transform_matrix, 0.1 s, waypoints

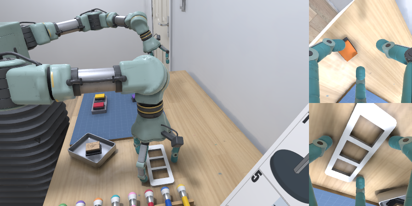R 641 -334 14, -1 0 -100, -98 -19 1, 99, tips 0 -58 147, 50 29 147, -50 28 147. L 667 328 65, 42 0 -91, 91 0 42, 57, tips 0 37 147, 31 -18 146, -32 -18 147. Base. Camera 668 -758 412, -3 88 -47, 100 2 -3
right matrix: 0.189 -0.982 -0.007 0.641 -0.982 -0.189 0.000 -0.334 -0.001 0.007 -1.000 0.014; gripper: 0.099; thumb: 0.000 -0.058 0.147; index: 0.050 0.029 0.147; middle: -0.050 0.028 0.147
left matrix: 0.002 0.906 0.422 0.667 1.000 -0.003 0.003 0.328 0.004 0.422 -0.906 0.065; gripper: 0.057; thumb: 0.000 0.037 0.147; index: 0.031 -0.018 0.146; middle: -0.032 -0.018 0.147
base: 0.000 0.000 0.000

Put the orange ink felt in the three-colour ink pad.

right matrix: 0.189 -0.982 -0.009 0.641 -0.982 -0.189 -0.004 -0.334 0.002 0.010 -1.000 0.014; index: 0.049 0.029 0.146; middle: -0.050 0.029 0.146
left matrix: 0.002 0.906 0.422 0.667 1.000 -0.003 0.002 0.329 0.003 0.422 -0.906 0.054; index: 0.032 -0.018 0.146; middle: -0.031 -0.018 0.146
